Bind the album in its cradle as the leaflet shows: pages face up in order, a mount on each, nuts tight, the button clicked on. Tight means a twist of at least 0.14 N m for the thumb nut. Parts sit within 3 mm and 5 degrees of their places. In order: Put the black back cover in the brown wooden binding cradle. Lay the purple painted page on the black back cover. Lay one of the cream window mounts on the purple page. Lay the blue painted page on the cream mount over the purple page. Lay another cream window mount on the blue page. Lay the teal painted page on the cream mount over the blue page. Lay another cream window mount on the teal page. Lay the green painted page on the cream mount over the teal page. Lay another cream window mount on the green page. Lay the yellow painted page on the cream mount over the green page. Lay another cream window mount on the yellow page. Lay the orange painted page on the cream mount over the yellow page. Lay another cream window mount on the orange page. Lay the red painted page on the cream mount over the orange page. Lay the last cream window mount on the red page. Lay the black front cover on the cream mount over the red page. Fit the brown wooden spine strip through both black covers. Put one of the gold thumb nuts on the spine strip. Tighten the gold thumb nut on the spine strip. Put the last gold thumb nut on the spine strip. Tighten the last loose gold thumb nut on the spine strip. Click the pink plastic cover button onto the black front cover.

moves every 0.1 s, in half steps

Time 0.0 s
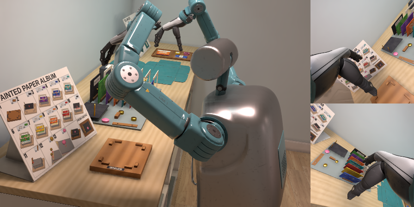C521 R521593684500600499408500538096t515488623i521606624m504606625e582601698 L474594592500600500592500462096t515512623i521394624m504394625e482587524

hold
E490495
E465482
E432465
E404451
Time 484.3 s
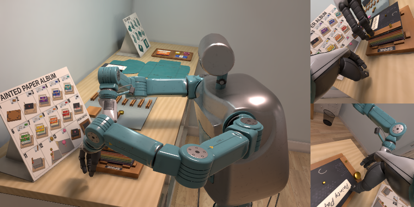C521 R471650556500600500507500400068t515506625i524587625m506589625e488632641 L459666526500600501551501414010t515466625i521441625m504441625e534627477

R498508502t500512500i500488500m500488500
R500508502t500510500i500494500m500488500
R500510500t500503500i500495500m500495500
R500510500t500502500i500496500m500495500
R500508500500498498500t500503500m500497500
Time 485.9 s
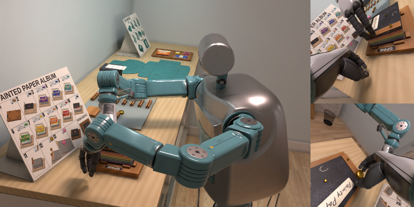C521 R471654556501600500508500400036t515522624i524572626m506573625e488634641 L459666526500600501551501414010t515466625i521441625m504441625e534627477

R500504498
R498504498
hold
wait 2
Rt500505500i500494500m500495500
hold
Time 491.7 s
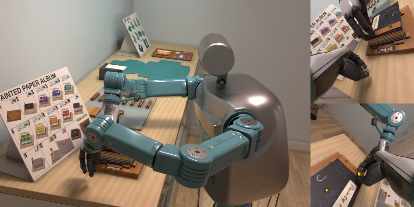C521 R471655555501600500486500401016t512533624i524562625m506566625e488635644 L459666526500600501551501414010t515466625i521441625m504441625e534627477

Rt510526489i497487495
R498498500500504500500
R498498500500504500500
R500500500500500500500
R500500500500498500500
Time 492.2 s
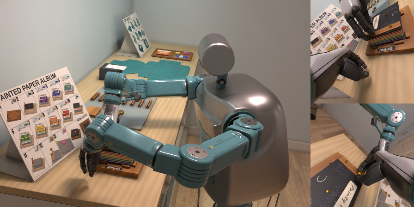C521 R471655555501600500486500401014t517534624i523561625m505566625e488635644 L460666526500600501551501414010t515466625i521441625m504441625e534627477

Ri498487495m500485494
Rt499523490
hold
Rt499513495i499494498m500492497
Rt500501500i499500500m500499500
Rt500499500i500501500m500501500
Rt500499500i500502500m500502500
Rt500499500i500502500m500502500
Rt500498500i499502500m500502500
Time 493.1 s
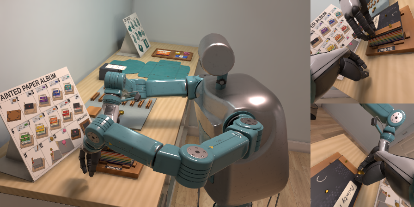C521 R471655555501600500486500401017t522534624i524563625m505568625e488635644 L459666526500600501551501414010t515466625i521441625m504441625e534627477

Rt497490500i499507500m500507500
Rt495488500i500509500m501507500
Rt495491501i500509500m501504500
Rt496496500i501504500m501499500
Ri500500501m500497500
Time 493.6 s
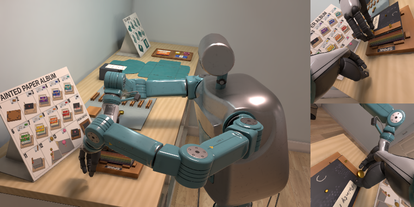C521 R471655555501600500486500401036t517523624i524573625m506573625e488635644 L459666526500600501551501414010t515466625i521441625m504441625e534627477

Rt498500500m500497500
hold
Ri500499500
hold
R500500500500498500500
R498500500500494500500
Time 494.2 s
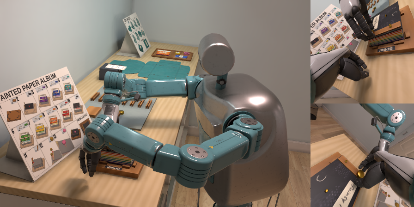C521 R471655555501600500486500401034t515523624i523571626m506571625e488635644 L459666526500600501551501414010t515466625i521441625m504441625e534627477

R498500500500490500500
R498500498500486500500
R498500498500482500500
R498500498500482500500
R496500500500482502500
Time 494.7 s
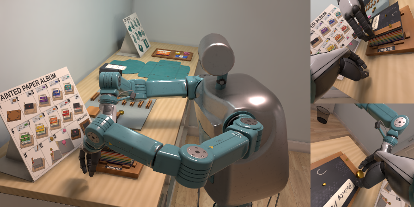C521 R470655555501600500501500400034t515523624i523571626m506571625e488635642 L459666526500600501551501414010t515466625i521441625m504441625e534627477

R496500500500484502500
R498498500500486500500
R500498500500490500500
R500500500500494500500
hold
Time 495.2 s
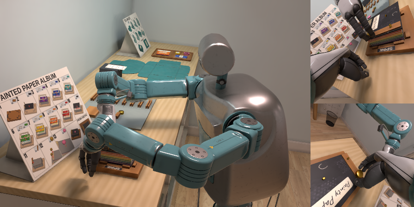C521 R470655555501600500511500401034t515523624i523571626m506571625e489634640 L459666526500600501551501414010t515466625i521441625m504441625e534627477

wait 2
Rt500504500i500494499m500496500
hold
Rt500504500i500495500m500496500
Rt500503500i500496500m500496500
Rt500503500i500502500m500496500
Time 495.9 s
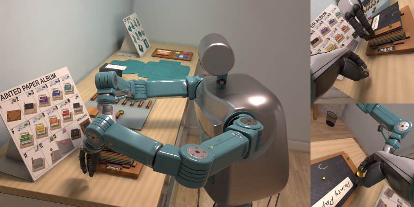C521 R470655555501600500511500401025t515527624i524566625m506567625e489634640 L459666526500600501551501414010t515466625i521441625m504441625e534627477

Rt500503500i500502500m500496500
Rt500504500m500495500
Rm500501500
Rt500504499i500498500m500498499
R500500500t501516495i499491498m500492496
Rt502527490i498486496m500485494
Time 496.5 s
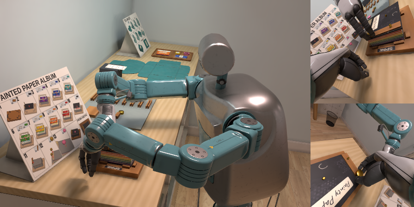C521 R470655555501600500511500401020t516531624i524566625m506564625e489634640 L459666526500600501551501414010t515466625i521441625m504441625e534627477

Rt501521493i499490497m500488495
Rt501521492i499490497m499488495
hold
hold
hold
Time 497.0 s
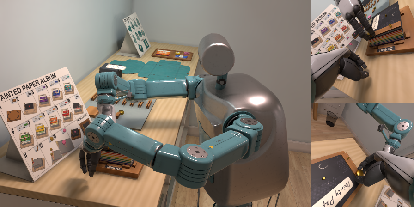C521 R470655555501600500511500401017t516532624i524565625m505563625e489635640 L459666526500600501551501414010t515466625i521441625m504441625e534627477

hold
R500496500
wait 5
R500496500500506500500
R498496500500510500500
R498498500500512500500
R498498500500512500500t502524491i498488497m500487495
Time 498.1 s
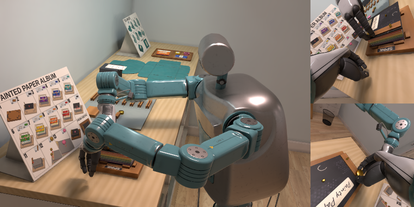C521 R470655555501600500505500400017t515532624i524565625m505562625e489635641 L459666526500600501551501414010t515466625i521441625m504441625e534627477

R498498500500512500500t502527489i498487496m500486494
R498498500500512500500t503530487i497485495m500485493
R498498500500512500500
R498498500502512500500t504530487
R498498500502512500500
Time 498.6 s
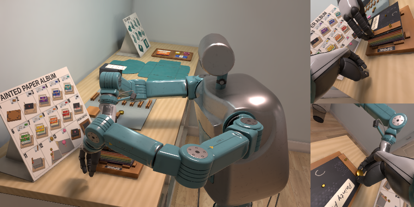C521 R470655555501600500495500400016t514532624i524564625m506562625e488635642 L459666526500600501551501414010t515466625i521441625m504441625e534627477

R498496500500512502500
R496496500500512502500
R498498500500512500500
R498498500500512500500
R498498500500512500500t507530486i498487495
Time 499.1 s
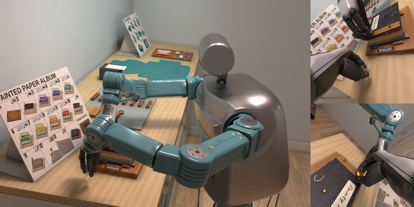C521 R470655555501600499484499401016t512532624i524563625m506562625e488635643 L459666526500600501551501414010t515466625i521441625m504441625e534627477

R498498500502510500500
R498498500502506500500t509531486
R498498500500506500500
hold
R498498500500504500500
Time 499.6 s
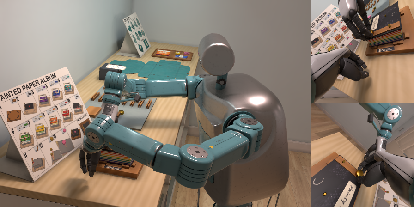C521 R469655555501600499479499402016t512532623i524563624m507562625e488635644 L459666526500600501551501414010t515466625i521441625m504441625e534627477

R498498500502506500500
Rt510531487
R498498500500504500500
R498498500500506500500
Rt511531486
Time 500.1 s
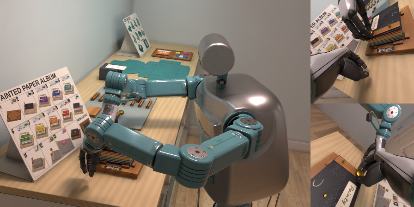C521 R469655555501600499475500403016t512532624i524563624m507562625e488635644 L459666526500600501551501414010t515466625i521441625m504441625e534627477

R500500500500498500500
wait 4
Rt507518494i498493498m499491496
Rt501502500i500499500m500499500
Rt500499500i500501500m500501500
Rt500499500i500501500m500501500
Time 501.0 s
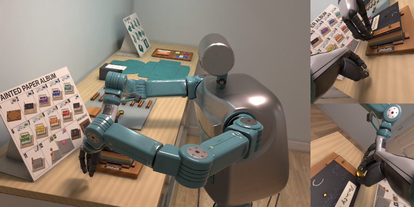C521 R469655555501600499476500403019t512530624i524564625m506564625e488635644 L459666526500600501551501414010t515466625i521441625m504441625e534627477

Rt501499500i500502500m500502500
Rt501498500i500502500m500502500
Rt502491500i500509500m500508500
Rt502490500i500509500
Rt502493500i499506500
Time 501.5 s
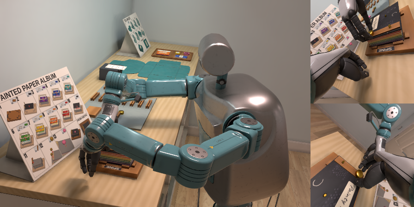C521 R469655555501600499476500403036t514522624i524573625m506572625e488635644 L459666526500600501551501414010t515466625i521441625m504441625e534627477

Rt501498500i499501500
Ri500498500
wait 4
R500502500
hold
hold
hold
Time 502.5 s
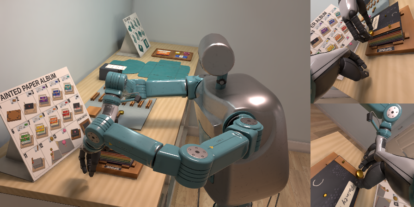C521 R469655555501600499476500403037t515521624i524572625m506573625e488635644 L459666526500600501551501414010t515466625i521441625m504441625e534627477

R500480502t500499500i500502500m500501500
R500462506500502500500t500497500i500504500m500503500
R504460528500512500500m500504500
R505472556500522500500t500497500m500503500
R507482576500530500500t501496500i500503500m500503500
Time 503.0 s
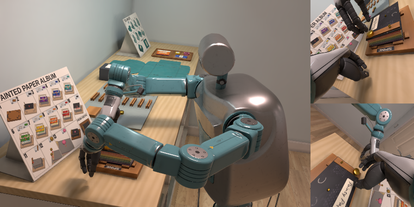C521 R470648561501600499468499405043t515518624i524576625m507576625e487632648 L459666526500600501551501414010t515466625i521441625m504441625e534627477

R509488584500534500500
R509492586502534498500t500495500i500504500m500504500
R507494586502534498500t500498501m500502500
R507494586502534500500t500495501i500505501m500505500
R505496586502534500500t500498500i500502500m500502500e514492569
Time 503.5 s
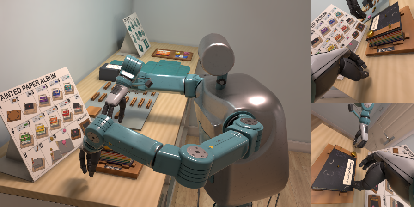C521 R472645582501600499442499418051t515514624i524580625m507580625e488633668 L459666526500600501551501414010t515466625i521441625m504441625e534627477

R505498586502534498500t500496500i499504500m500505500
R505498584500534498500i499502500m500502500
R503500584500536500500t500496500i500504500m500504500
R503504584502536500500t500498500i500502500m500502500
R503506584502534498500t500497500i500503500m500504500
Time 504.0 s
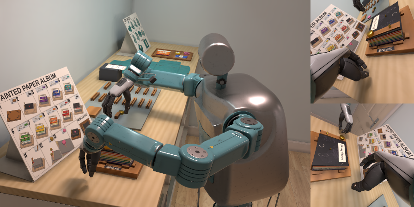C521 R473645607500600499417499444062t515508625i524585625m507585625e494632686 L459666526500600501551501414010t515466625i521441625m504441625e534627477

R501506584502534498500t500497500
R499506584502534500500t500496500i500503500m500503500
R499506584502534500500i500503500m500502500
R501508584502534498500t500497500i500503500m500503500
R501510584500534498500t500497500i500503500m500503500
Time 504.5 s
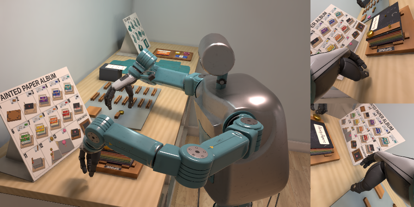C521 R473647630500600499404500473070t515504625i524589625m507589625e504632702 L459666526500600501551501414010t515466625i521441625m504441625e534627477

R499510586500534500500e553492557
R499508586502534500500t500497500i500503500m500503500
R501508586502534500500
R499510584500534500500t500496500i500504500m500503500
R499514584500534500500
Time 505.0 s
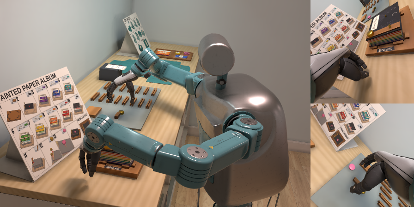C521 R473650653500600499400500505078t515500625i524593626m507593625e520631716 L459666526500600501551501414010t515466625i521441625m504441625e534627477

R499518582502532500500t500497500i500503500m500504500
R500526572502528500500t500497500i500503500m500504500
R500532562502524500500t500497500i500503500m500504500
R499528546500518500500t500497500i500503500m500503500
R498520532500512500500
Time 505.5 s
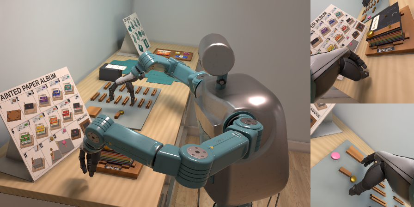C521 R473656670500600499404500527088t515496625i524598626m507598626e534629724 L459666526500600501551501414010t515466625i521441625m504441625e534627477

R499512516
hold
hold
hold
Rm499499500
Rt500498500i497502500m499486498
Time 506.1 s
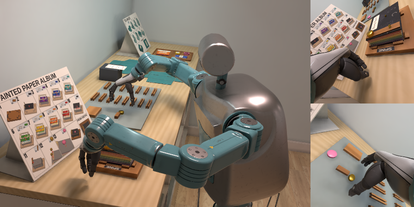C521 R473658673500600499405500531090t515494625i524599625m507599626e536629725 L459666526500600501551501414010t515466625i521441625m504441625e534627477

Rt500496499i494504499m498459483
Rt501495499i493505499m499448460
Rt500495499i494504499m501462454
Rm501483465
hold
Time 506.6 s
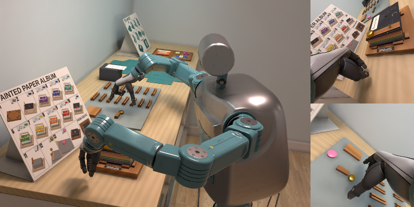C521 R473658673500600499405500531071t515488623i516604624m506544577e536629725 L459666526500600501551501414010t515466625i521441625m504441625e534627477

Rt500499500m500499495
hold
hold
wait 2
R500506500t500502501i500497501
R500512500t500507501i500492501
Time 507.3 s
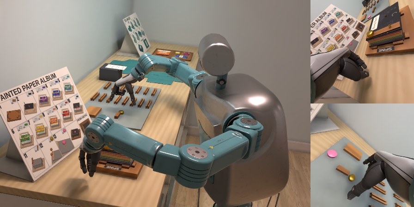C521 R473659673500600499405500531070t515488623i515602625m506544574e536629725 L459666526500600501551501414010t515466625i521441625m504441625e534627477

R498520502t500511502i500487501
R498526502t500513501
R498530502t500511501
R498530500t500506499i500494499
R500528500t500504498i500490499
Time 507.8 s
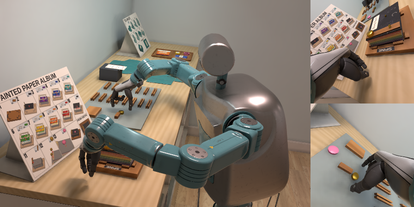C521 R473666674500600499405500531047t515504625i515587626m506544574e538630725 L459666526500600501551501414010t515466625i521441625m504441625e534627477

R500524500t500507499i500489500
R500518500t500510500i500489500
R500512500t500512500
R500506500t500511500i500495500
Rt500509500i500496500
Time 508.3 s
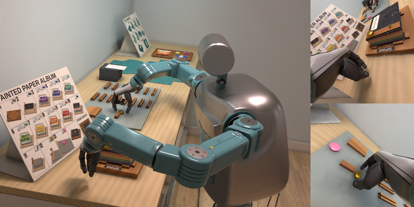C521 R473669674500600499405500531028t515516624i516575626m506544574e538630726 L459666526500600501551501414010t515466625i521441625m504441625e534627477

Rt500504500i500491499m500500499
Rt500499500i499498500m501500500
Rt500500499i500499500
Rt500502500i500502500m500500501
Ri500501500
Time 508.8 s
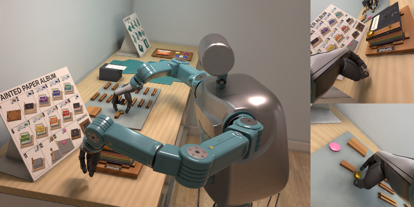C521 R473669674500600499405500531022t515520624i515571625m507543574e538630726 L459666526500600501551501414010t515466625i521441625m504441625e534627477

R500502500
R498506500
R498508500
R500508498
hold
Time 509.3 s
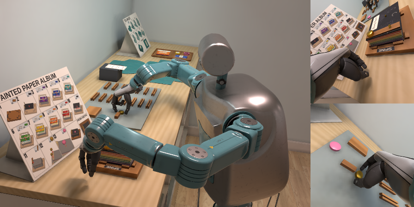C521 R472671674500600499405500531021t515522624i515571625m506543575e538630726 L459666526500600501551501414010t515466625i521441625m504441625e534627477

R500502500
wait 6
R500502500
hold
hold
hold
Rt500505500i500496500
hold
R500500500t500505500i500495500
Rt500505500i500495500
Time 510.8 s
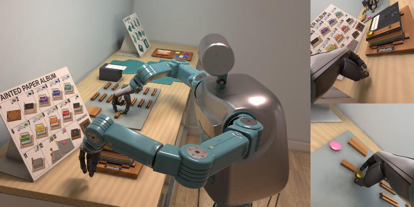C521 R472671674500600499405500531015t515526625i515569626m506543575e538630726 L459666526500600501551501414010t515466625i521441625m504441625e534627477

Rt500505500i500495500
Rt500505500i500495500
Rt500502499i500496499
Rt500509497i501489497m500500498
Rt501515495i502483494m500500497
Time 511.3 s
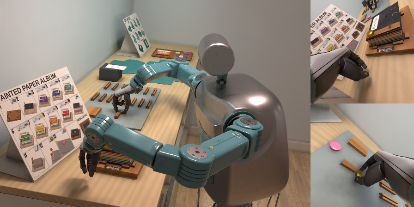C521 R472671674500600499405500531011t515529625i515566626m506543575e538630726 L459666526500600501551501414010t515466625i521441625m504441625e534627477

Rt502518494i503482494m500500497
Ri503482494m500500497
R500498500m500500497
R500494500t501517495m500500497
R500488500m500500497
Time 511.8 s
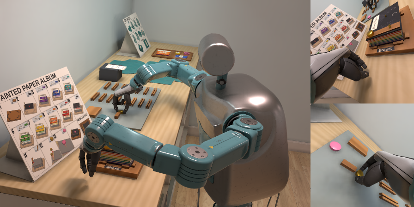C521 R472671674500600499405500531009t516531624i515564625m506544570e538630726 L459666526500600501551501414010t515466625i521441625m504441625e534627477

R500482500
R500480500m500500497
R500480500
R500482500m500500497
R500488500
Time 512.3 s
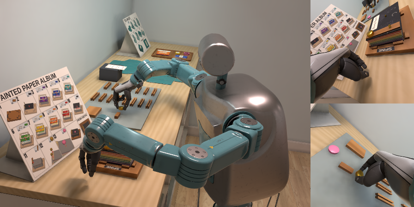C521 R472666674500600499405500531009t515530624i515564625m506544566e538630725 L459666526500600501551501414010t515466625i521441625m504441625e534627477

R500494500m500501497
hold
hold
R499484490500494500500
R501468476500488500500
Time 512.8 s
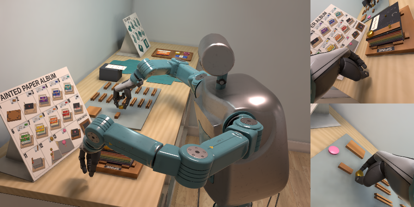C521 R473665673500600499405500530009t515530624i515564625m507545563e537630725 L459666526500600501551501414010t515466625i521441625m504441625e534627477

R500454460500482500500
R501450448500476500500
R502458436500474500500
R506470426500474500500
R507480419500474500500
